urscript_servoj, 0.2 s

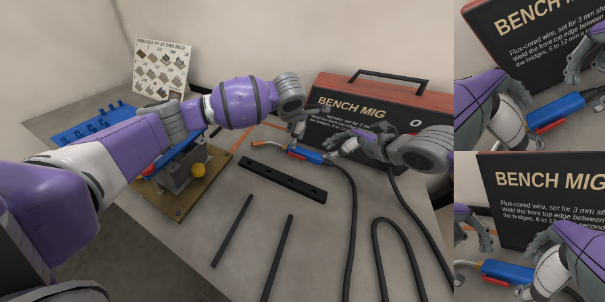R joints 129 36 -119 89 74 -21 81, 639 -53 85, -1 57 -82, 100 0 -2, 43, tips 15 18 124, 24 75 126, 7 76 125, -10 40 66. L joints 100 28 -67 88 49 -73 59, 633 46 85, -4 -20 -98, -100 1 4, 51, tips 15 -14 124, 24 -80 126, 7 -80 125, -10 -40 66. Torso joints 380. Base. Camera 172 42 439, 60 36 -71, 52 -85 0
servoj([2.2550, 0.6366, -2.0760, 1.5557, 1.2829, -0.3673, 1.4089]) # right
rq_move(142) # right
set_thumb([0.015, 0.018, 0.124]) # right
set_index([0.024, 0.075, 0.126]) # right
set_middle([0.007, 0.076, 0.125]) # right
set_ring([-0.010, 0.040, 0.066]) # right
servoj([1.7409, 0.4910, -1.1775, 1.5353, 0.8539, -1.2707, 1.0370]) # left
rq_move(119) # left
set_thumb([0.015, -0.014, 0.124]) # left
set_index([0.024, -0.080, 0.126]) # left
set_middle([0.007, -0.080, 0.125]) # left
set_ring([-0.010, -0.040, 0.066]) # left
set_torso([0.380])
set_base([0.000, 0.000, 0.0000])

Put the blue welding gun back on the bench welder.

servoj([2.3562, 0.7608, -2.0610, 1.7728, 1.2165, -0.4654, 1.5027]) # right
servoj([1.7826, 0.5841, -1.1544, 1.7404, 0.9127, -1.3894, 1.1162]) # left
set_index([0.024, -0.079, 0.126]) # left
set_middle([0.007, -0.081, 0.126]) # left
set_base([0.000, 0.000, -0.0001])
